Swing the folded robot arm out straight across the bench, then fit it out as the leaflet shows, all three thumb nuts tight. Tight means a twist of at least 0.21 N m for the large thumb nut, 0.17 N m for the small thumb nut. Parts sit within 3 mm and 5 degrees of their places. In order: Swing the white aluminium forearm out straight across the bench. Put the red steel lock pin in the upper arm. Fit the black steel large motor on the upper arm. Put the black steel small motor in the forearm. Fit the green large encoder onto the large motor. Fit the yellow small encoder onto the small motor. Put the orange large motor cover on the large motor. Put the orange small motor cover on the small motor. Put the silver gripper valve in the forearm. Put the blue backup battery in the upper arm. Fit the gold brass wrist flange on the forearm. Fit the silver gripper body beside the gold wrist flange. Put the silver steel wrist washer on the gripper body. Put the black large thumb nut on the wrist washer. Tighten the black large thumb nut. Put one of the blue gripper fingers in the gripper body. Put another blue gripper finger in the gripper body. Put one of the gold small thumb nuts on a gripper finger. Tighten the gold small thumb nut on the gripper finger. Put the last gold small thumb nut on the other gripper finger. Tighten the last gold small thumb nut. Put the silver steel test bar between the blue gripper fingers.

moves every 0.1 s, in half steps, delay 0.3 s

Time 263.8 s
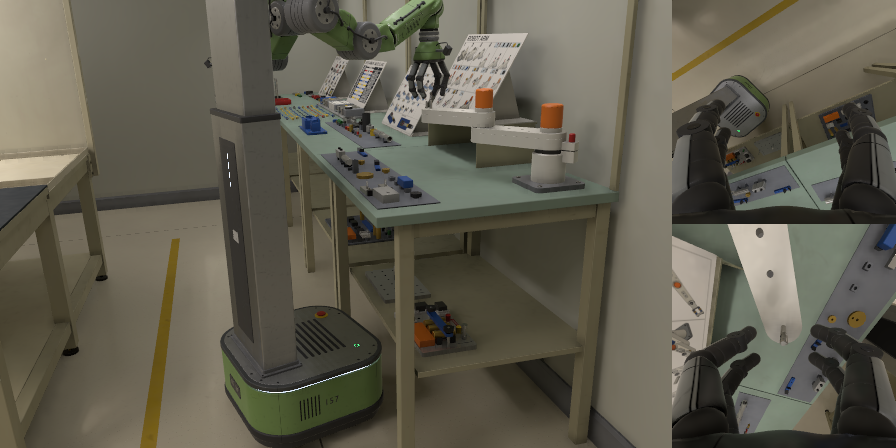C518 R557549713498600501417499444060t518462647i518538646m482538646r482462647e507508659 L396552802501600500525499597126t518574647i518426647m482426647r482574647e440516745

R408548566502518501500
R407550562502518501500
R408552555502518501500
R407554553502520501500
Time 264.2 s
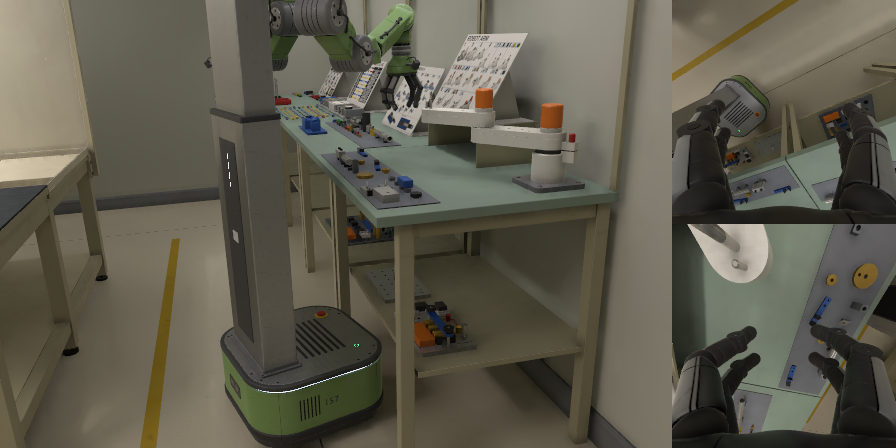C518 R538559728499600501411499455060t518462647i518538646m482538646r482462647e503516662 L396552802501600500525499597126t518574647i518426647m482426647r482574647e440516745

R405556552502520501500
R404556548502518501500
R404558544502516501500
R412554540502514501500
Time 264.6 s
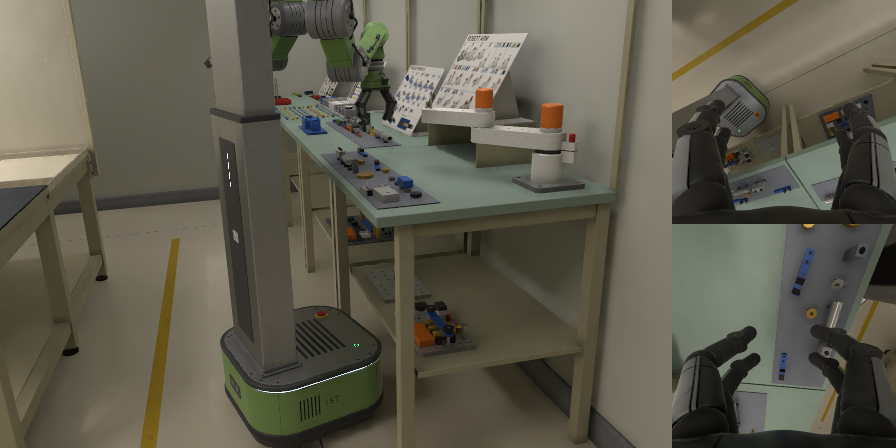C518 R518571740499600501405500468060t518462647i518538646m482538646r482462647e500522666 L396552802501600500525499597126t518574647i518426647m482426647r482574647e440516745

R422546535502510501500
R439538526502506501500
R455528519502504501500
R474518512
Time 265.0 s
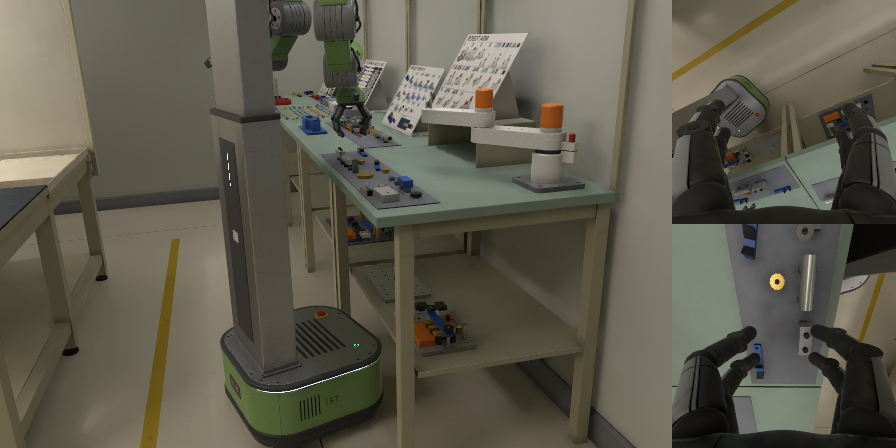C518 R499582749500600501403500477060t518462647i518538646m482538646r482462647e496525672 L396552802501600500525499597126t518574647i518426647m482426647r482574647e440516745

hold
hold
hold
R499498498
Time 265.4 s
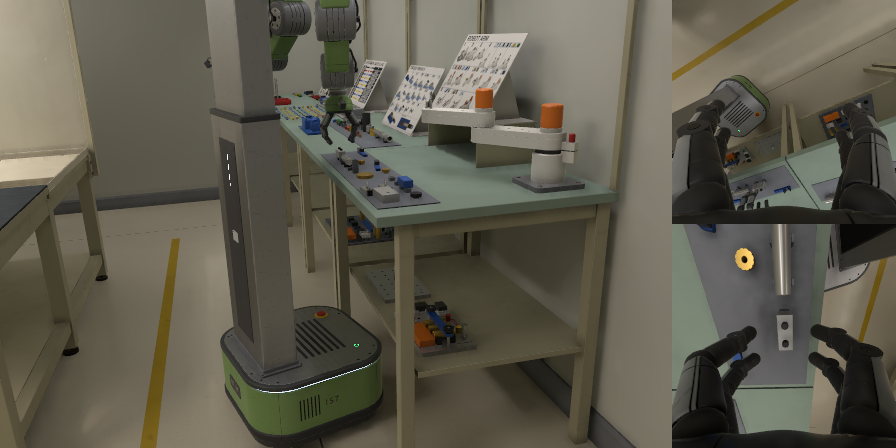C518 R493586752499600501402500479060t518462647i518538646m482538646r482462647e494525674 L396552802502600500525499597126t518574647i518426647m482426647r482574647e440516745

R499502498t500503500i500497500m500497500r500503500
R499516496t500509500i500492500m500492500r500509500
R499530496t500512500i500488500m500488500r500512500
R499538496t500502500i500497500m500498500r500503500
R499536498t500508498i500489498m500489498r500511497
